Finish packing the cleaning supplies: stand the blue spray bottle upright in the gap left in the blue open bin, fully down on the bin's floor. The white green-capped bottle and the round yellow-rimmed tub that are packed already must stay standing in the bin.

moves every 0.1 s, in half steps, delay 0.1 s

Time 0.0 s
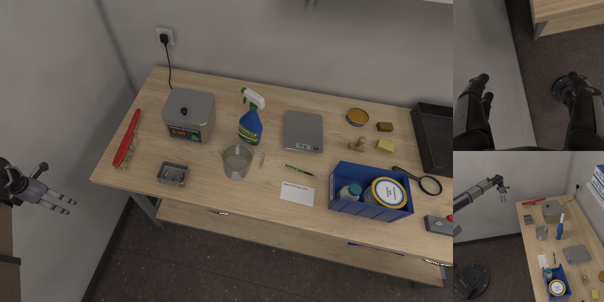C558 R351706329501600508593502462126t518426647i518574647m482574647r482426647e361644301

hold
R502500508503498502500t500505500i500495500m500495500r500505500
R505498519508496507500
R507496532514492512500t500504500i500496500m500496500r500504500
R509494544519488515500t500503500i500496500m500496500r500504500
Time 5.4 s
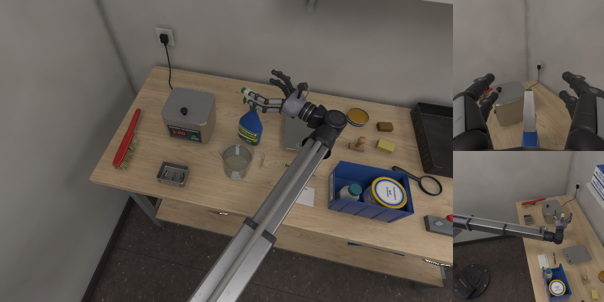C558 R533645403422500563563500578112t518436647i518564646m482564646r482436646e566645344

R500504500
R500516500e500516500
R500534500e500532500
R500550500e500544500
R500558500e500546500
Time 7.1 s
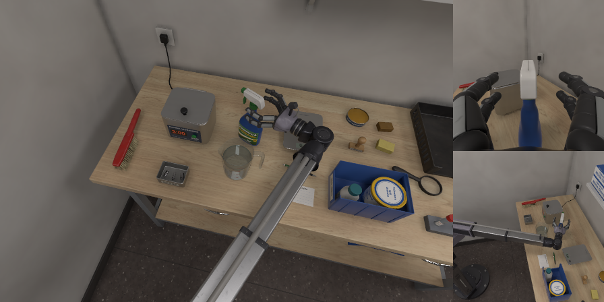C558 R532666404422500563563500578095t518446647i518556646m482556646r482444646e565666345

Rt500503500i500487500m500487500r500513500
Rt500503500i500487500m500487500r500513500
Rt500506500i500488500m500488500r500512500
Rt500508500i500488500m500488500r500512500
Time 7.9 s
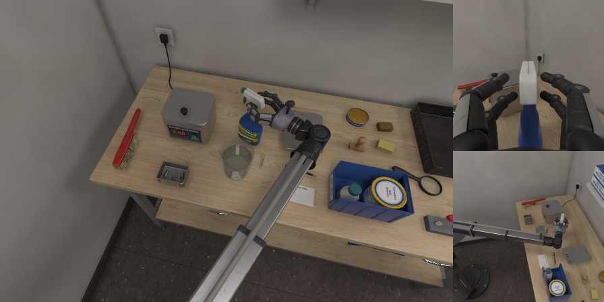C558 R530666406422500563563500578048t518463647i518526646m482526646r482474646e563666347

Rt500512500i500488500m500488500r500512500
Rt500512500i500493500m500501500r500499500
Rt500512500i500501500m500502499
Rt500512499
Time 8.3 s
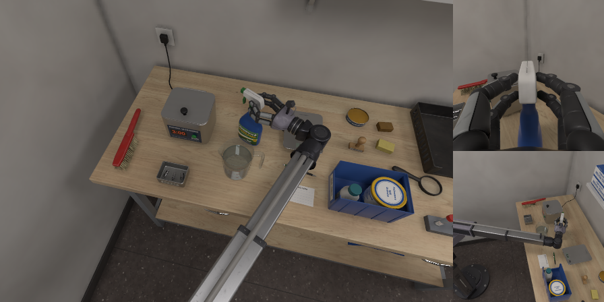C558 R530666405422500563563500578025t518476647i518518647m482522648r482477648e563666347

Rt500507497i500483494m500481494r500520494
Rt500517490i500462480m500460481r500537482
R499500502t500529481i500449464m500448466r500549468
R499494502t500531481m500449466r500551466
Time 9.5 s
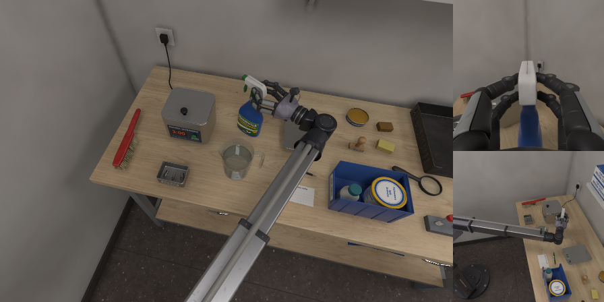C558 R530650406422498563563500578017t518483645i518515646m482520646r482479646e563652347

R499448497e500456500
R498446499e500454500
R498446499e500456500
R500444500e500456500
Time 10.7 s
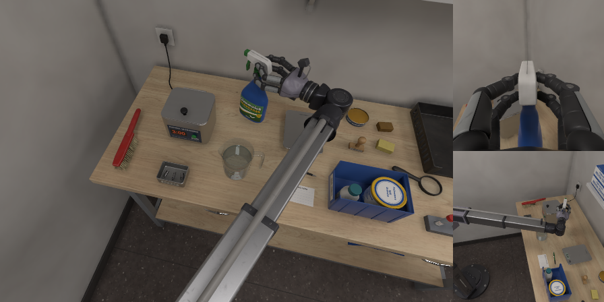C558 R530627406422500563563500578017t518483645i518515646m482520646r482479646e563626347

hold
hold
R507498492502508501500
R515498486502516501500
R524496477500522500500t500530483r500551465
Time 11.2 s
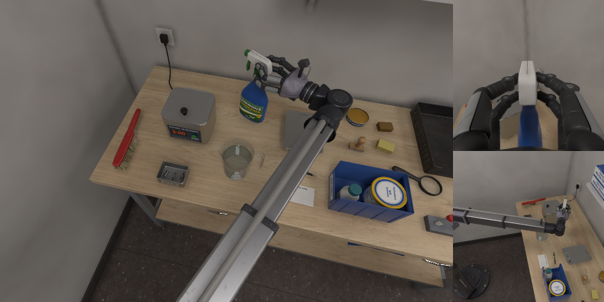C558 R531627406424500564564500576017t518483645i518515646m482520646r482479646e563627346

R529496473500528500500
R535496471500534500500
R537496468500538500500
R539498467500538500500
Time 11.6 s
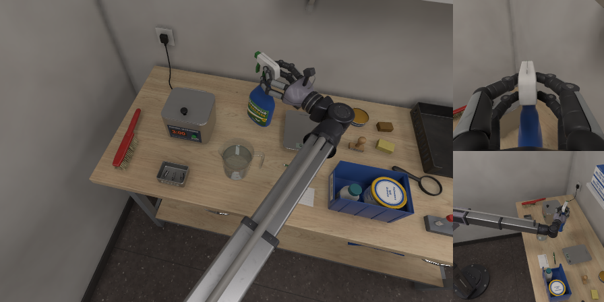C558 R537627401438500578578500562017t518483645i518515646m482520646r482479646e560627333

R538498466500540500500
R537498468500538500500
R537498468500538500500
R538498469499538502500
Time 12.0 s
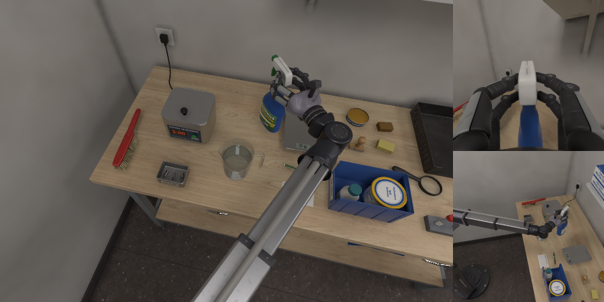C558 R546627395463500593593500537017t518483645i518515646m482520646r482479646e554627318

R539496467500540500500
R538496469500540500500
R537498471500540500500
R537498471500540500500
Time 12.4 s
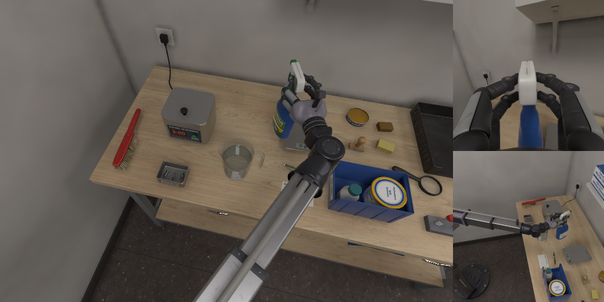C558 R556627389490500600600500510017t518483645i518515646m482520646r482479646e546627308

R538498469500540500500
R536498470500538500500
R536498472500538500500
R536498472500538500500
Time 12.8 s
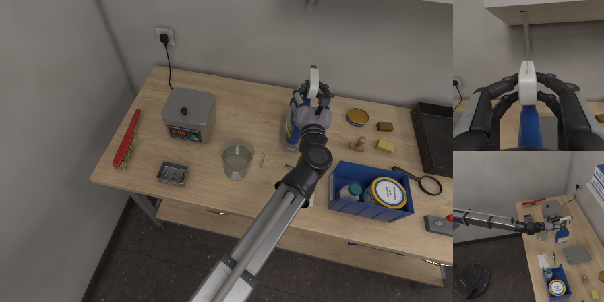C558 R565627382519500598598500481017t518483645i518515646m482520646r482479646e538627302

R537498471500540500500
R537496471500540500500
R535496474500536500500
R526494483501526498500
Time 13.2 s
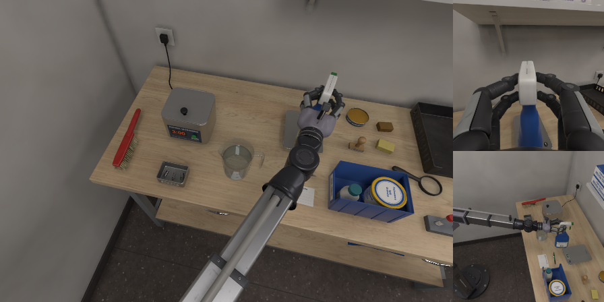C558 R574627376546500589589501454017t518483645i518515646m482520646r482479646e531627302

R516494488501516498500
R509500492500510500500
R507504492499510502500
R508502493499510502500
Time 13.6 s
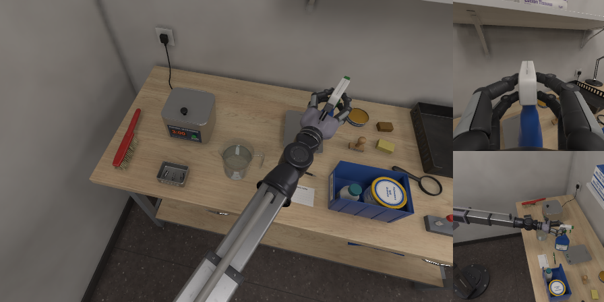C558 R579627373559500581581500441017t518483645i518515646m482520646r482479646e528627303

R508498493500510500500
R509496492500508500500
R509496492500508500500
R517496487500518500500t501529484r500551464
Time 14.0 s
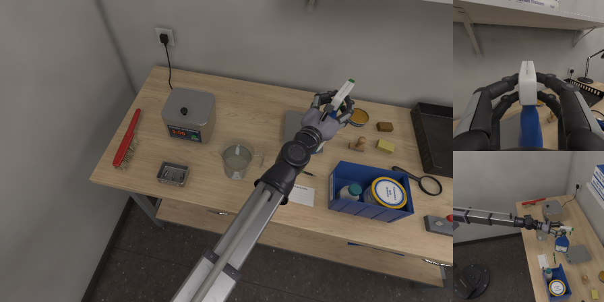C558 R581627372564501577577501436017t518483645i518515646m482520646r482479646e527627304

R528496479500530500500
R537498475500536500500
R541498473500540500500
R541496473498540499500
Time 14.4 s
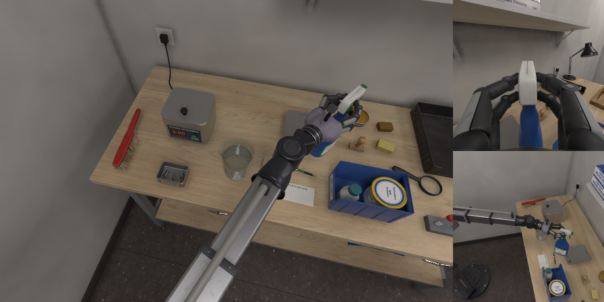C558 R588627368578501563563501422017t519483645i518515646m482520646r482479646e526627308

R540496474498538499500
R540496474500540500500
R540498474500540500500
R540498474500538500500
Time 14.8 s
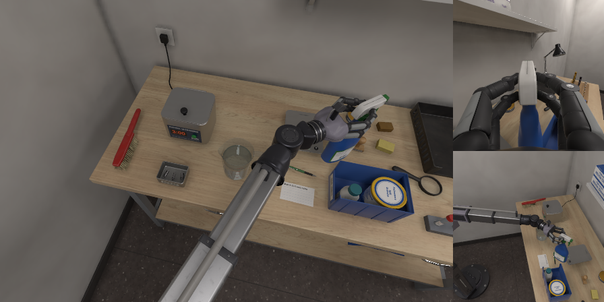C558 R597628362592501538538500408017t519483645i518515646m482520646r482479646e527627317

R541496473500538500500
R541496473500540500500
R542496475500540500500
R538496478500536500500
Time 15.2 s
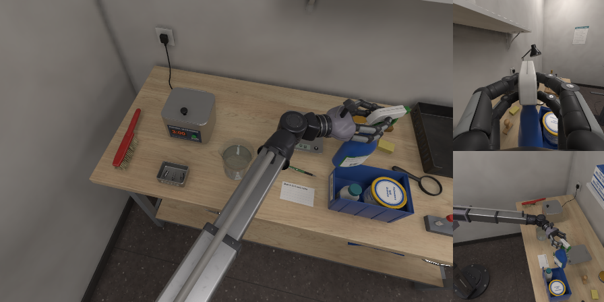C558 R605628356599501514514500401017t519483645i518515646m482520646r482479646e532627328

R535496478500532500500
R529496482500526500500
R522496485500520500500
R515496490500516500500
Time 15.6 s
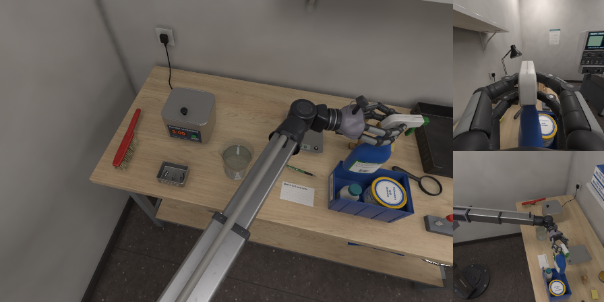C558 R614628351599501487487500401017t519483645i518515646m482520646r482479646e540627338

R509496492500512500500
R505498496
hold
R498496499
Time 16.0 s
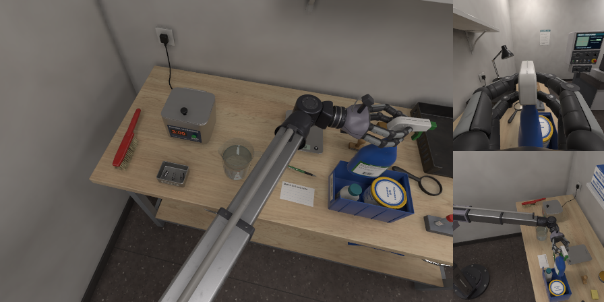C558 R617628349598501478478500402017t519483645i518515646m482520646r482479646e543627341

hold
hold
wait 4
R498498499
R498504499e500508500
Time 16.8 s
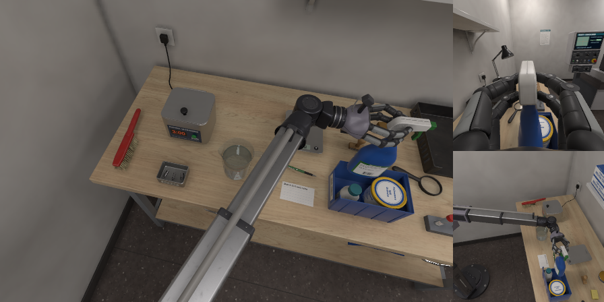C558 R617628349598501478478500402017t519483645i518515646m482520646r482479646e543627341

R498518499e500522500
R499532497e500536500
R499544497e500542500
R498554499e500546500
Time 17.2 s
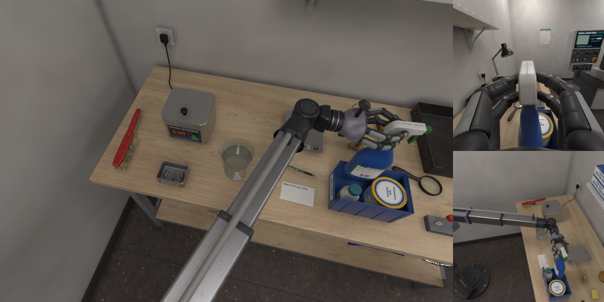C558 R617633349598501478478500402017t519483645i518515646m482520646r482479646e543631341

R498552499t500529485r500551463e499546502
R498550499e500544500
R498546499e500546500
R498548499e500546500
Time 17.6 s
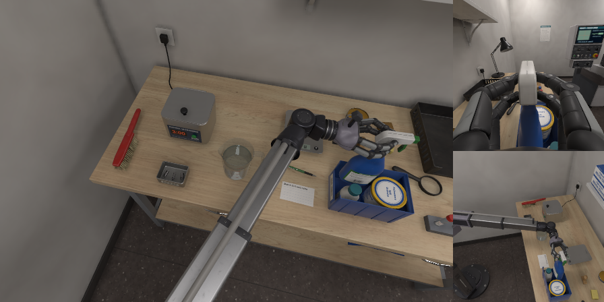C558 R617644349598503478478500402017t518483645i518515646m482520646r482479646e543641341

R498548499e500544500
R499548497e500546500
R499546497e500544500
R500546500e502544501
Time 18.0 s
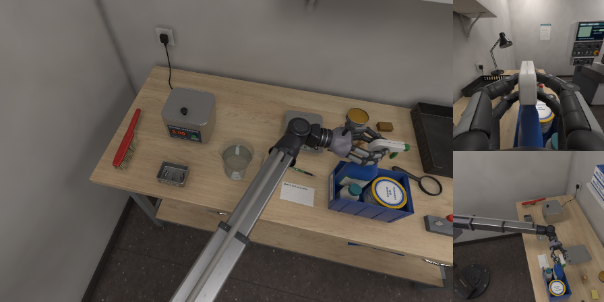C558 R617654348598502478478500402017t518483645i518515646m482520646r482479646e543651341

R500546500e501544503
R498542499e499544502
R498532499e500544500
R498520499e500530500
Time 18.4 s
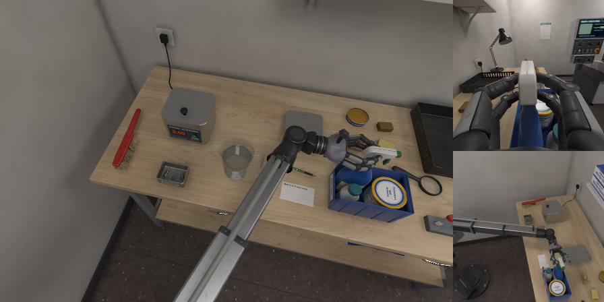C558 R617663349598502478478500402017t518483645i518515646m482520646r482479646e543661341

hold
hold
hold
hold
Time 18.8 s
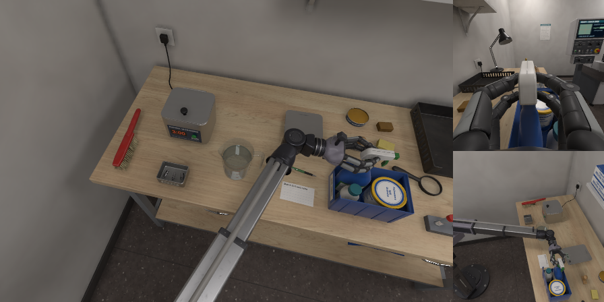C558 R617665348598501478478500402017t519483645i518515646m482520646r482479646e543664341

Rt500526487i500456470m500454472r500548468
R497502501t500512495i500477490m500477491r500525490
Rt500499500i500499500m500500501r500501500
R497502501i500501500m500501500r500499500
R494502503t500499500i500501500m500501500r500499500
R486502504t500499499i500501499m500501499r500499499
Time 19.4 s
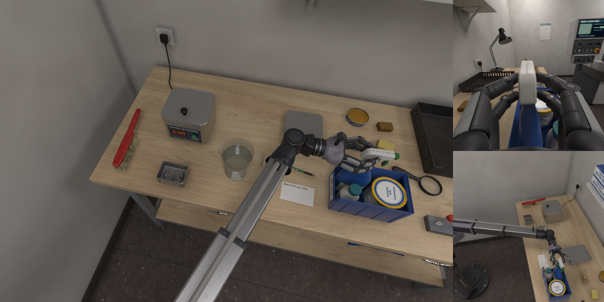C558 R616665348598501478478500402022t519480646i518517647m482522647r482477647e543664341

R474500506t500497499i500502499m500503499r500497499
R460500510t500490501i500514499m500509500r500491500
R441500515t500485501i500521499m500514500r500487500
R428500517t500481501i500522499m500517500r500483500
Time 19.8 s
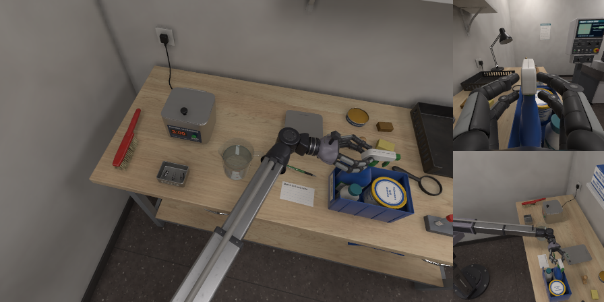C558 R611665350598501478478500402030t519476645i518522647m482525646r482473646e538664342

R420500519t500481500i500519500m500518500r500482500
R423500518t500482500i500516500m500518500r500481500
R431500516t500482500i500516500m500518500r500482500
R442500513t500487500i500513500m500515500r500486500
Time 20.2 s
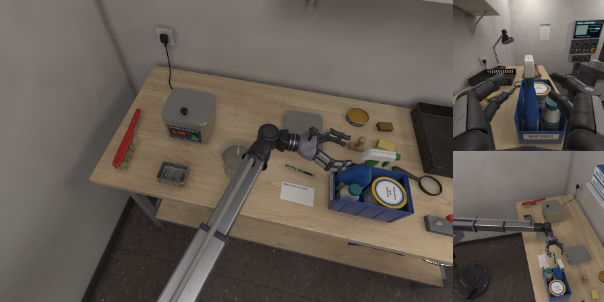C558 R595665353598501478478500402079t519452646i518547646m482546647r482453647e523664345

R458500509r500492500
R473502508i500504500r500497500
R486502504
hold
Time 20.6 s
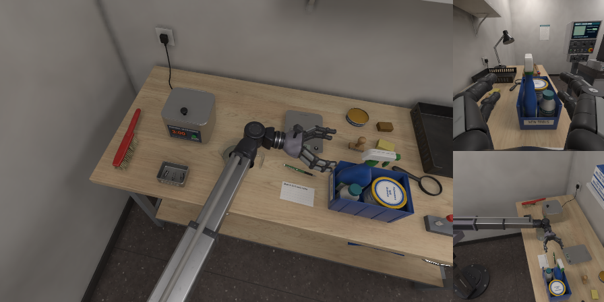C558 R585665355598501478478500402105t519440646i518560647m482561647r482439647e514664346

R500500500
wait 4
R503502499
hold
R502500501
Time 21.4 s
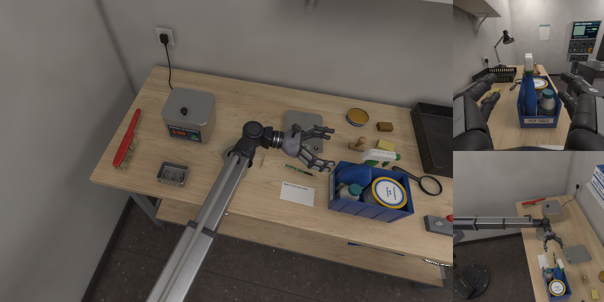C558 R585665356598501478478500402105t519439646i518560647m482561647r482439647e514664346

hold
hold
hold
hold
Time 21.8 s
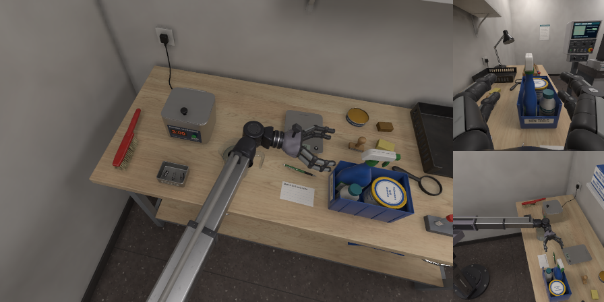C558 R585665356598501478478500402105t519439646i518560647m482561647r482439647e514664347

hold
hold
hold
hold
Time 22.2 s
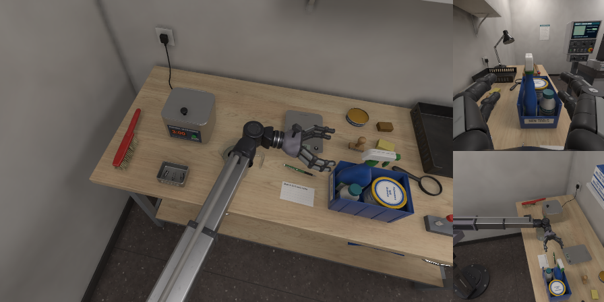C558 R585665356598501478478500402105t519439646i518560647m482561647r482439647e514664347

done
